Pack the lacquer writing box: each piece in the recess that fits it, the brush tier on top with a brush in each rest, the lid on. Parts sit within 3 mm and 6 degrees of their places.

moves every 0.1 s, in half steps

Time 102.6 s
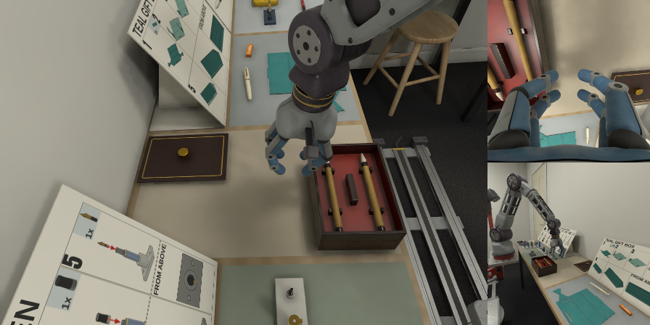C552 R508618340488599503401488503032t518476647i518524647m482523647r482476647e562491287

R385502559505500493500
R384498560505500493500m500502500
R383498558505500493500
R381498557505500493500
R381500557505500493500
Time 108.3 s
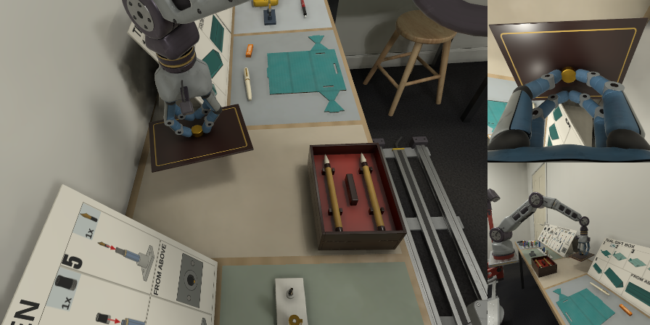C552 R465612363498600510402500480018t519483647i518517647m482506643r482494643e536513299

R626500443500430500500
R629500443500430500500
R630502444500430500500
R630500444500430500500
R626498443503428500500
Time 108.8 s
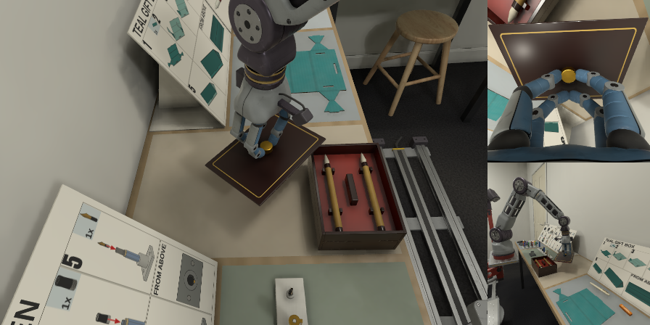C552 R496612348491599507431499428018t519483647i518517647m482506643r482494643e558493288

R626496440503428500500
R628498438504428502500
R620500445504436502500
R600498453504446502500
R568502466503460500500
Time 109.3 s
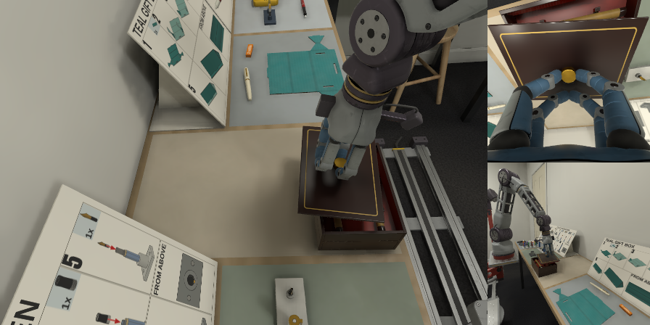C552 R529612333485599504486502401018t519483647i518517647m482506643r482494643e577483276

R535512482502478499500
R512518496
R503512500
hold
hold
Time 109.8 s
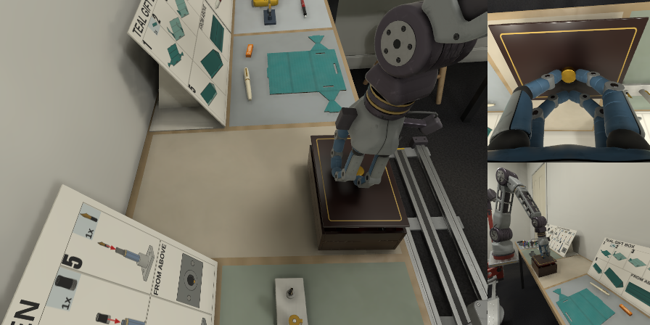C552 R534615330485599504496503400018t519483647i518517647m482506643r482494643e578483275

hold
hold
R500498500500498500500
hold
hold
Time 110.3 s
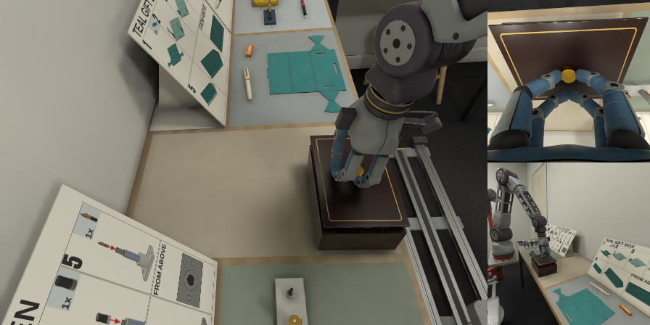C552 R534614330485599503496503400018t519483647i518517647m482506643r482494643e578483275

hold
R499508498
R500514497501502502500
R502514496
R506506495
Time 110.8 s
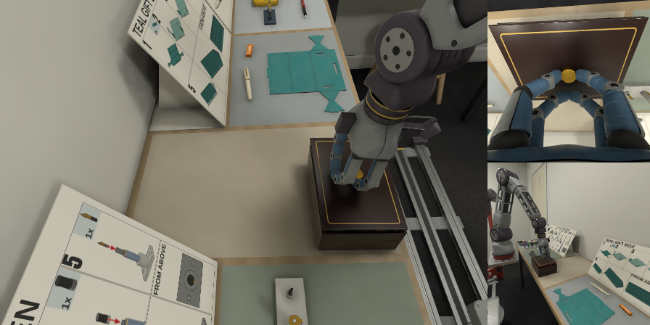C552 R534616330484599504495503400018t519483647i518517647m482506643r482494643e578483276

R502506496497500497500
R500508500496500495500
R497512503495500494500
R498512501496500495500t500509497i500487496m500496499r500503499
Rt500503499i500496499m500499500r500501500
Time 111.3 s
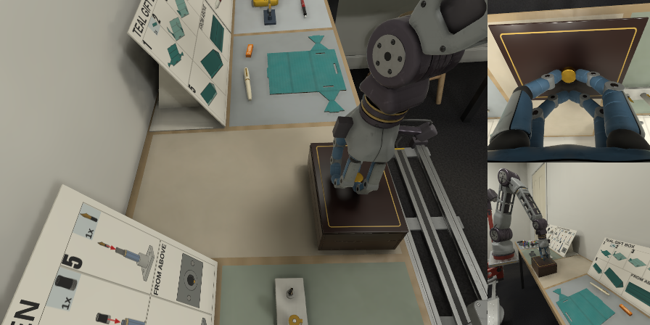C552 R534619330487599501495501400018t519483647i518517647m482506643r482494643e576484279

R500502500499500498500t500499500i500501500m500501500r500499500
hold
Rt500499500
Ri500500499m500501500r500499500
Rt500497500i500503500m500503500r500497500
Rt500494499i500507499m500511501r500490501
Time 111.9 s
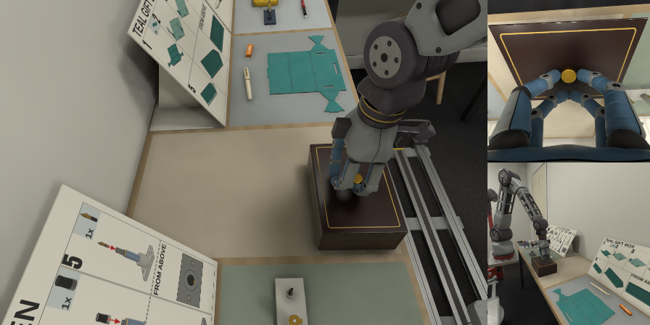C552 R534619330488599501495500400023t519481647i518520647m482508644r482491643e575484279

Rt500493499i500508500m500515502r500485502
Ri500505500m500514503r500487503
Rt500498500i500502500m500509502r500491502
Rm500505501r500495501
hold
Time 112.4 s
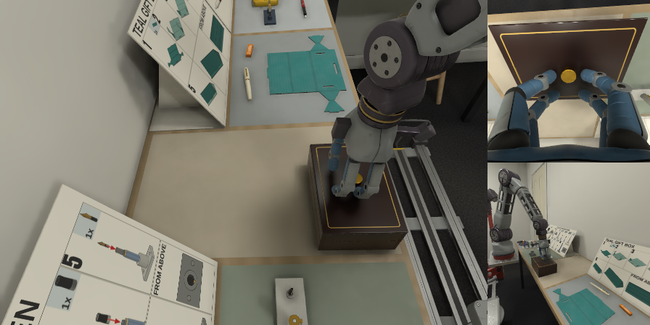C552 R534619330488599501495500400037t519474646i518526647m482525647r482475646e575484279

hold
R500478500
R500452500
R508420504
R519402505t500498500i500502500m500502500r500497500
R535396505t500495500i500505500m500506500r500494500
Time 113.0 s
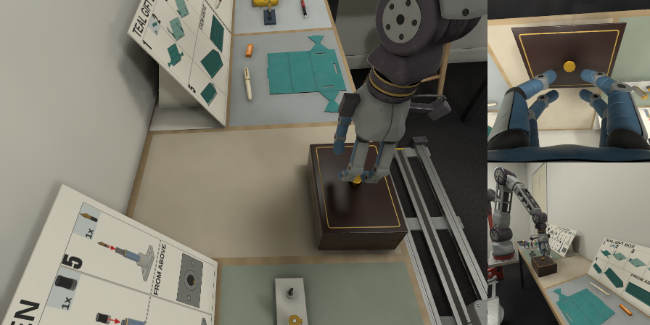C552 R535605330488599501495500400037t519474647i518527647m482526647r482474646e582481270

R542408502t500491500i500508500m500509500r500491500
R538430500t500490500i500510500m500511500r500490500
R529450497
R516476497
hold
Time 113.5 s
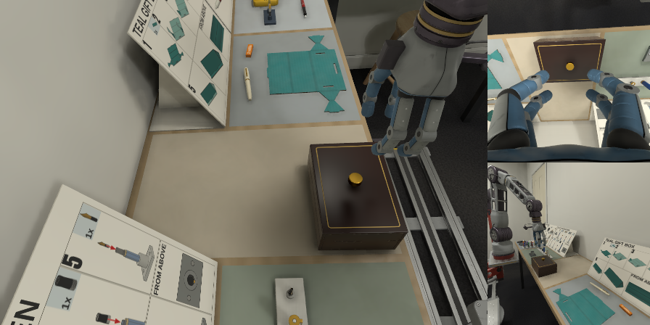C552 R544589330488599501495500400059t519462647i518537647m482538647r482463646e591478259

R500500500
hold
hold
hold
hold
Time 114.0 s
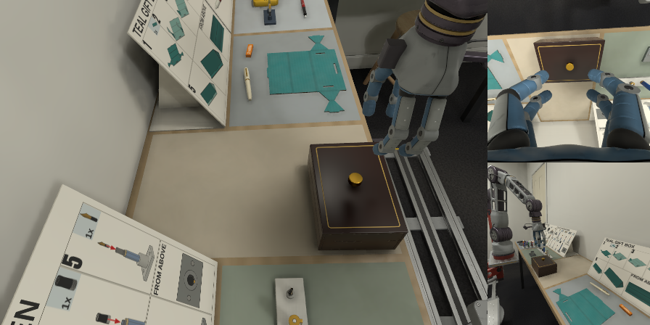C552 R544589330488599501495500400060t519462647i518538647m482538647r482462646e591478259

hold
hold
hold
hold
hold
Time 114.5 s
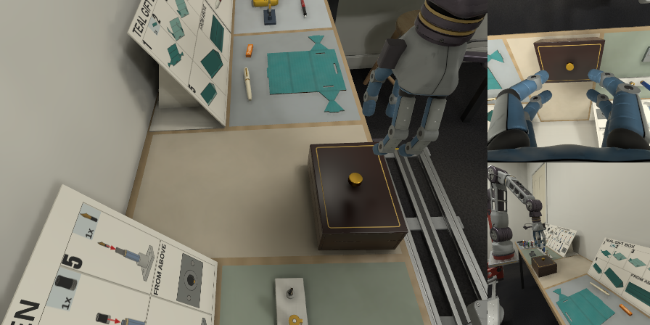C552 R544589330488599501495500400060t519462647i518538647m482538647r482462646e591478259

done
